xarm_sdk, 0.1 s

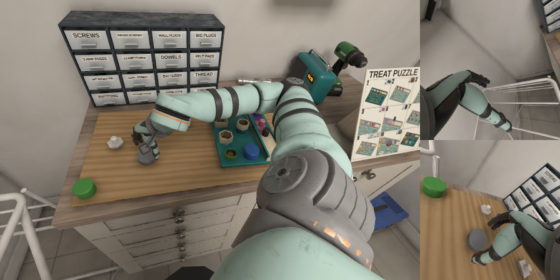R 433 -256 75, 3 4 -100, 100 -3 3, 66, tips 13 0 104, 20 78 105, 5 78 105. L 481 201 369, 0 0 -100, -100 0 0, 81, tips 13 10 103, 18 -89 104, 3 -90 105. Base. Head -52 42. Camera 94 -68 490, 39 -58 -72, -78 -62 8
right.set_servo_cartesian([433.4, -255.7, 75.0, 178.5, -2.4, 88.3])
right.set_gripper_position(694)
right.move_thumb(12.7, 0.0, 104.5)
right.move_index(20.1, 78.5, 105.4)
right.move_middle(4.9, 78.4, 105.3)
left.set_servo_cartesian([481.1, 200.5, 368.9, 180.0, 0.2, -89.9])
left.set_gripper_position(850)
left.move_thumb(12.7, 10.3, 103.3)
left.move_index(17.8, -89.0, 104.3)
left.move_middle(3.4, -89.5, 105.2)
base.move(0.0, 0.0, 0.0)
head.move(-51.5, 42.3)

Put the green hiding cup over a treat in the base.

right.set_servo_cartesian([452.2, -207.7, 66.3, 179.3, -1.8, 83.2])
right.set_gripper_position(696)
right.move_index(20.1, 78.7, 105.4)
right.move_middle(4.9, 78.9, 105.3)
left.set_servo_cartesian([481.0, 202.2, 368.8, 180.0, -0.1, -89.9])
base.move(0.2, 0.1, 0.0)
head.move(-51.4, 42.2)
